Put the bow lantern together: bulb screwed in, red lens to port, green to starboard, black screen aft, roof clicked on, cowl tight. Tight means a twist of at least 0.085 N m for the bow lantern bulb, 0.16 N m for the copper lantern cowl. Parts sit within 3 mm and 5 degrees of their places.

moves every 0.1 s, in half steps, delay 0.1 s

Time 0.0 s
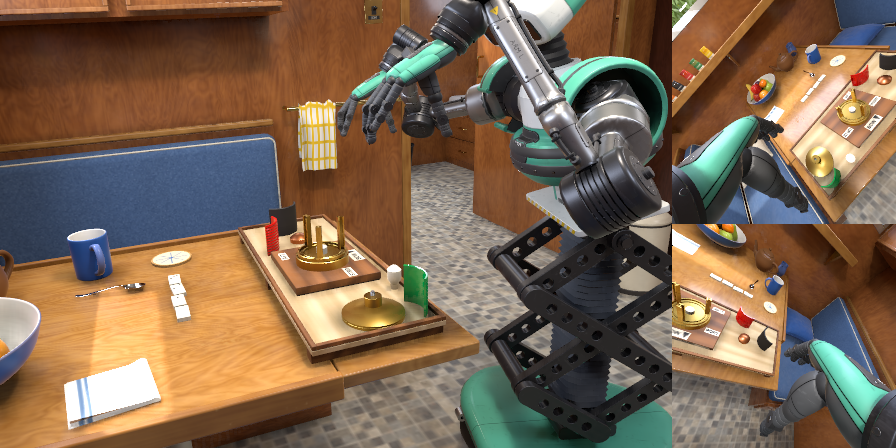C518 R515551578500600500400500495096t515488623i521606624m504606625r487607622l472604602e555554645 L525534463500600500600500505096t515512623i521394624m504394625r487393622l472396602e585550423

hold
Rm500498500
Ri498500500m500481499r500489501l500498501
Ri496500500m500456485r500458494l502476507
Ri495500500m502445462r502436467l506446496
Rm502458456r503449447l507439468
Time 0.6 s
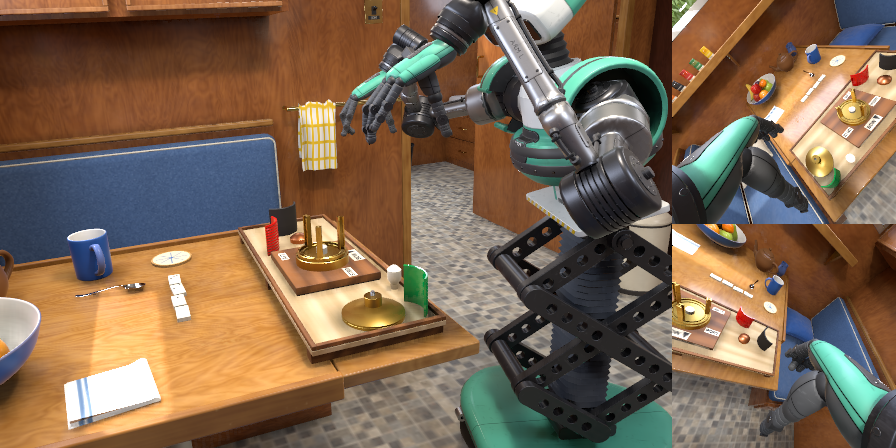C518 R515551578500600500400500495086t515488623i518605624m504573618r487578620l473590608e555554645 L525534463500600500600500505096t515512623i521394624m504394625r487393622l472396602e585550423

Ri498500500m502482468r502476456l504462454
Rl502488463
Rm500499494l500500483
Rm500500496r500501495l501500494
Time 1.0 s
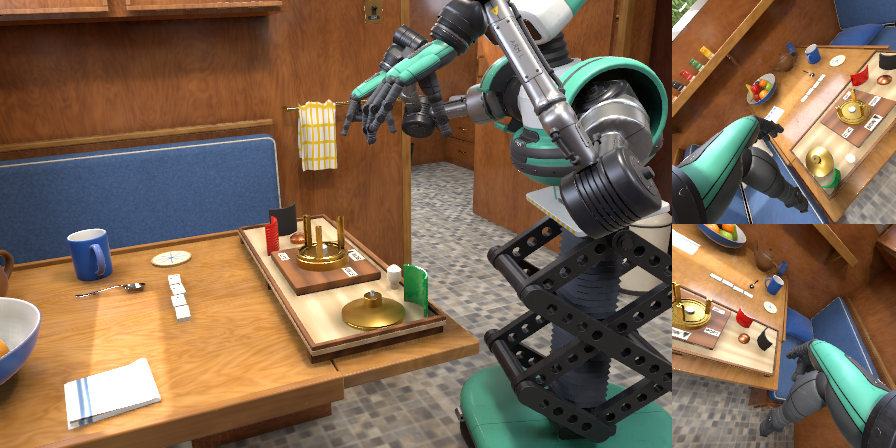C518 R515551578500600500400500495072t515488623i516605624m506544578r490539570l479539562e555554645 L525534463500600500600500505096t515512623i521394624m504394625r487393622l472396602e585550423

Rr500500498 B503503505
Rr500500498 B509511519
Rr500500499 B517521537
B524531553
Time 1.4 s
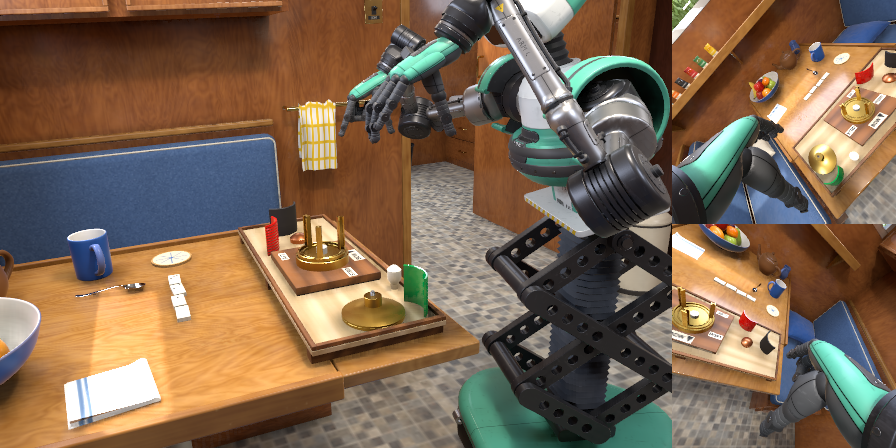C518 R513551573500600500400500492072t515488623i516605624m506544575r490540568l479539559e552554642 L527533458500600499600501509096t515512623i521394624m504394625r487393622l472396602e586550420

B529537563
B530540567
B528538565
L504496504 B524532556
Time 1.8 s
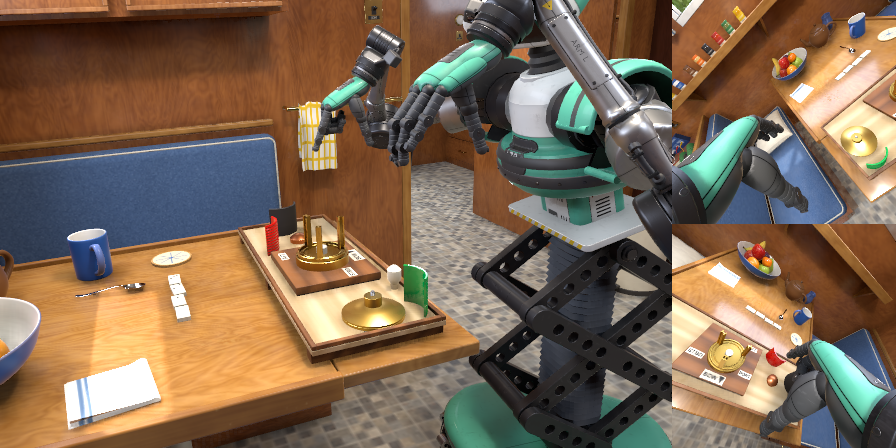C518 R499551534500600501403501474072t515488623i516605624m506544575r490540567l479539559e527554612 L533534423500600500596500526096t515512623i521394624m504394625r487393622l472396602e598550399

B518523541
B510512522
hold
hold
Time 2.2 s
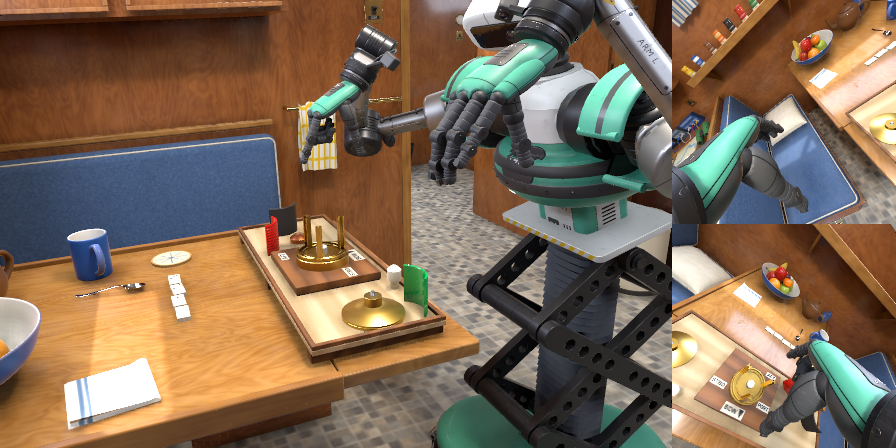C518 R495551511500600501406501465072t515488623i516605624m506544575r490540567l479539559e512554589 L540534404500600501593500536096t515512623i521394624m504394625r487393622l472396602e609550386

hold
hold
hold
hold
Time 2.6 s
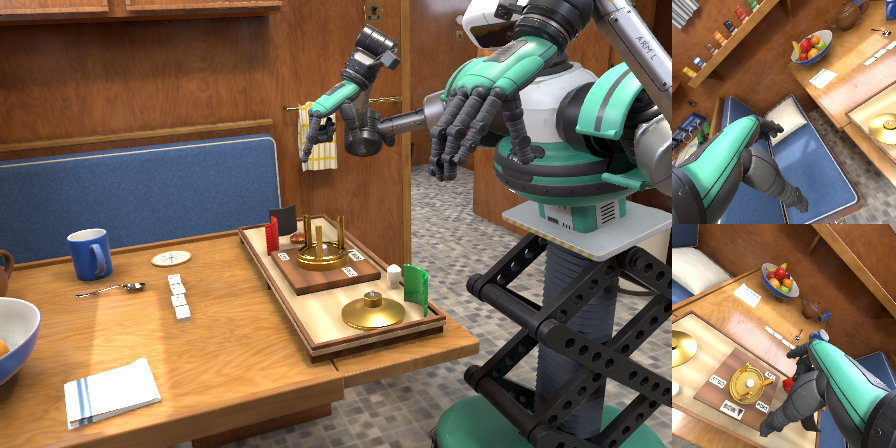C518 R495551512500600501406500465072t515488623i516605624m506544575r490540567l479539559e512554589 L540534406500600500593500536096t515512623i521394624m504394625r487393622l472396602e609550386

hold
hold
hold
hold
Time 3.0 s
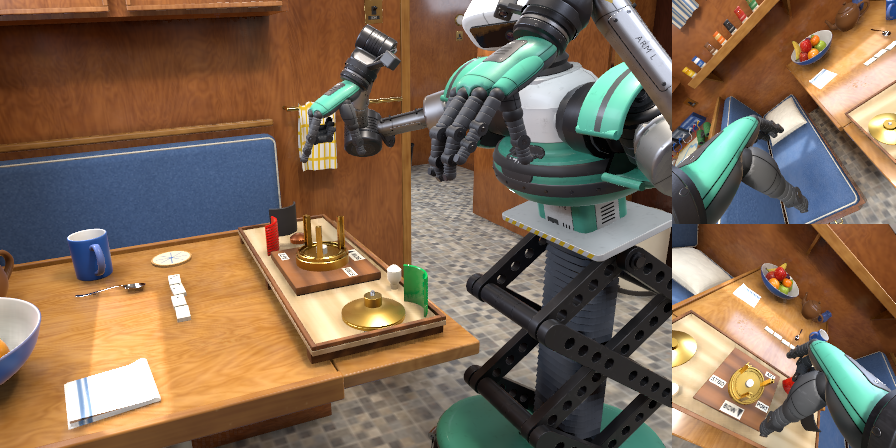C518 R495551513500600500406500465072t515488623i516605624m506544575r490540567l479539559e512554589 L540534406500600500593500536096t515512623i521394624m504394625r487393622l472396602e609550386

R505500493500490500500e501490510 L509504489e530492497
R513498489500478500500e504480520 L520508478e564484493
R522496480500462500500e507468531 L536514460e592484496
R531496469500446500500e508464533 L545518447
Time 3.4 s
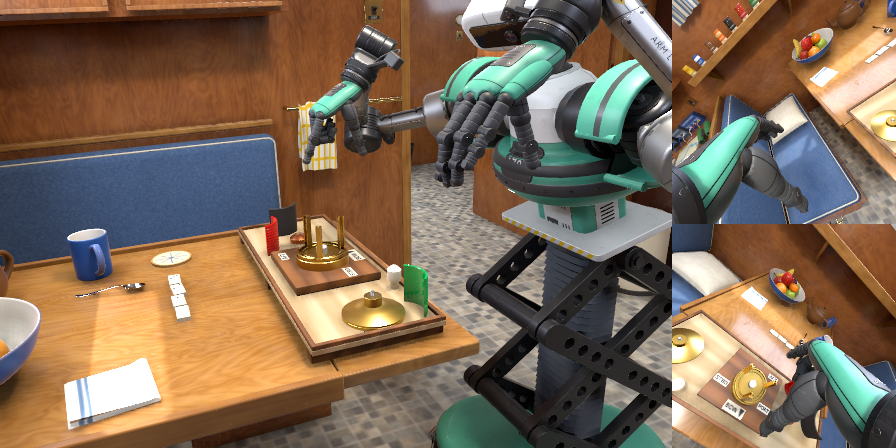C518 R496551511500600501410500456072t515488623i516605624m506544575r490540567l479539559e513552590 L542535403500600500594500535096t515512623i521394624m504394625r487393622l472396602e615549385

R538504458500428500500e506484521 L550522436e554540512
R543512449498414500500t500502501i500498501e502510502 L549524434e534554516
R546530445498406498500t500507501i500493501 L542520445e530540515
R548548445498406498500t500512501i500489501 L532514462e523524512
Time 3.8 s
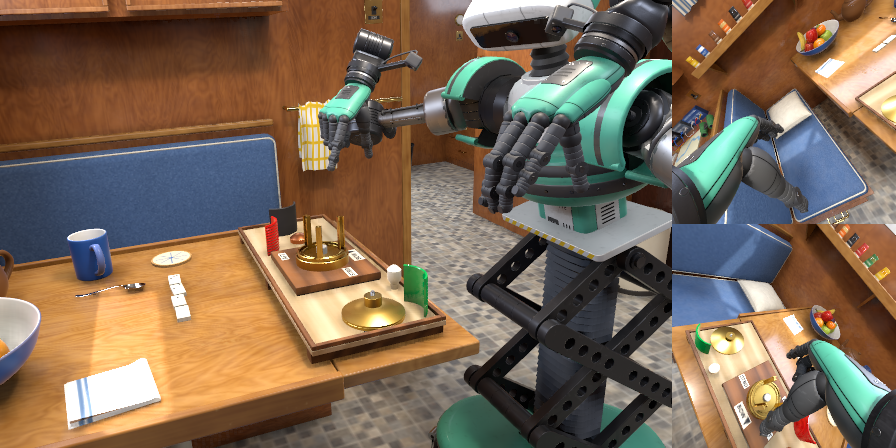C518 R504553502499600501445501417071t515489623i516604624m506544575r490540567l479539559e514549594 L552540390499600500594501535096t515512623i521394624m504394625r487393622l472396602e627555387

R546572445498410498500t500514501i500488501 L518506482e515508506
R544590445498414500500i500487500
R541606449498418500500i500487500
R537612454498422498500t500503498i500488500
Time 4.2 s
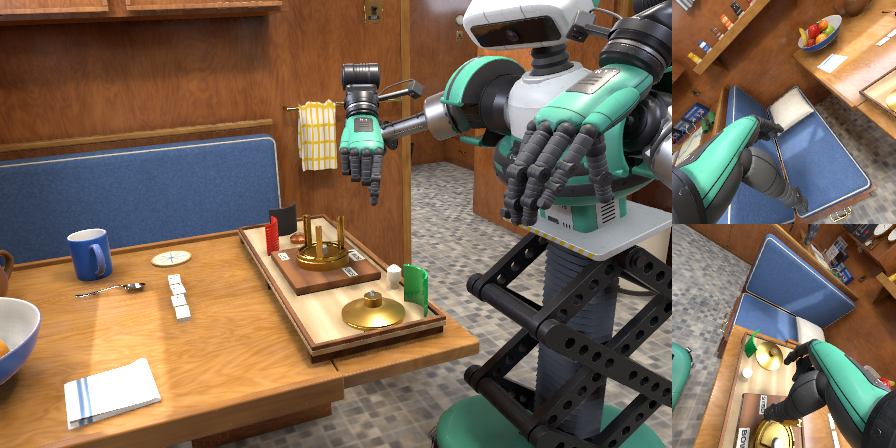C518 R513568491499600501504501400047t515504626i516588625m506544575r490540567l479539559e514558589 L555541387500600500593500536096t515512623i521394624m504394625r487393622l472396602e630558389

R534604464500434498500t500508499i500495500 L500500500
R529586471500446500500t500511500i500495500
R520560480498462500500t500506500i500499500
R513540487498474500500t500505500i500491499m500500499r500500498
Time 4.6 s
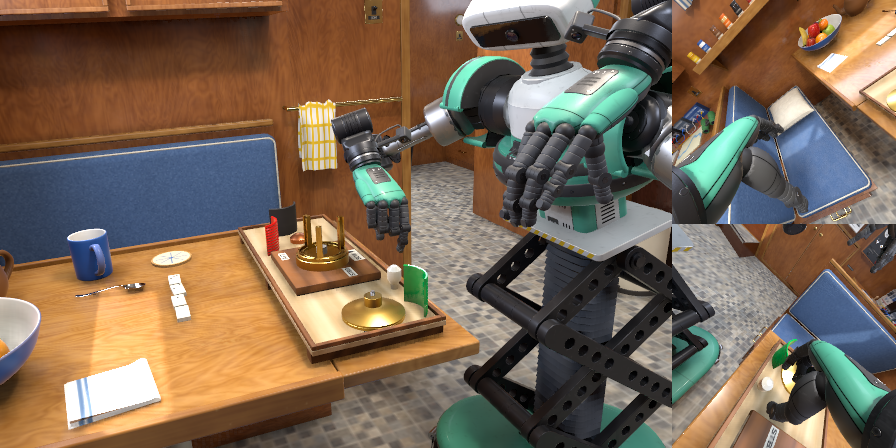C518 R520588484500600501547501412034t515512624i516579625m506544575r490540567l479539559e515568581 L555541387500600500593500536096t515512623i521394624m504394625r487393622l472396602e630558389

R507520493t500499500i500499500r500500499
R504506498500496500500t500503500i500499500
Rt500507499i500494499
Rt501517498i501484497m500500497r500500497l500501498
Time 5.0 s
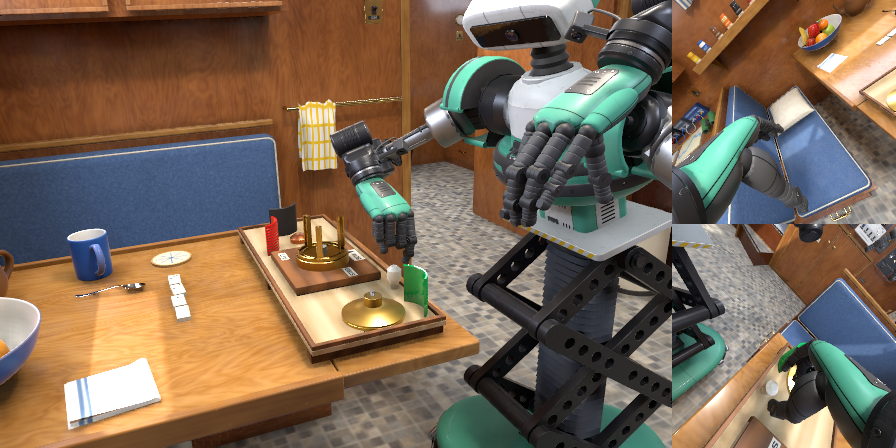C518 R521592483500600500554500416028t515516624i516575625m506544574r490540566l479539559e516571579 L555541387500600500593500536096t515512623i521394624m504394625r487393622l472396602e630558389

Rt500501500i500501500m500500501r500501500l500501500
Rr500500501l500500501
R498502500i499510502m500500502
R498506500
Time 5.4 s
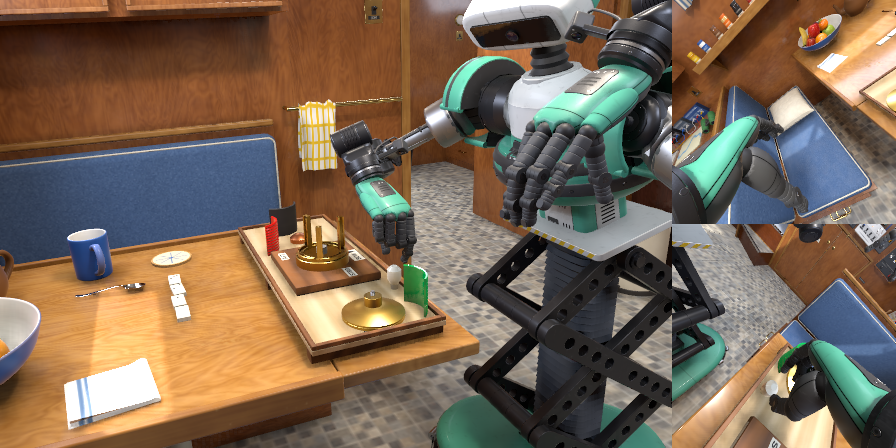C518 R521592483500600500554500416026t515518624i516575625m506544574r490540566l479539560e516571579 L555541387500600500593500536096t515512623i521394624m504394625r487393622l472396602e630558389

R498514500
R498522500
R498528500t500506500i500495500
R500528502
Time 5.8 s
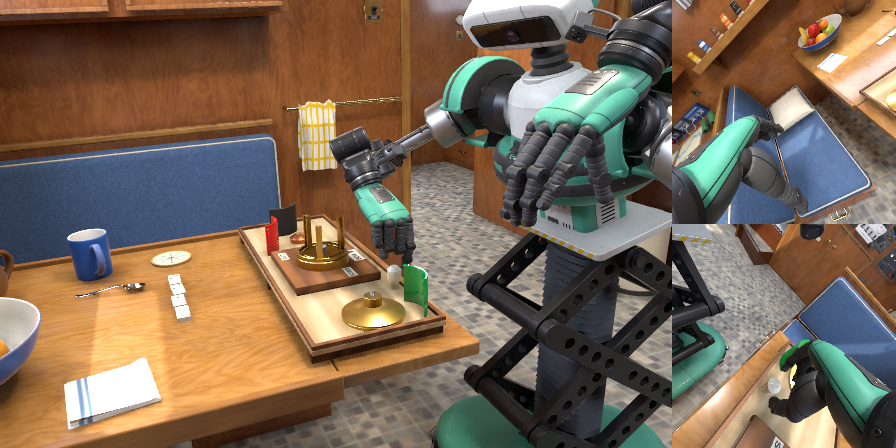C518 R520595482500600500554500416027t515517624i515576626m506544574r490540566l479539560e517572579 L555541387500600500593500536096t515512623i521394624m504394625r487393622l472396602e630558389

R500526502i500494500
R500520502t500504500i500494500
R500512500t500504500i500494500
Ri500494500
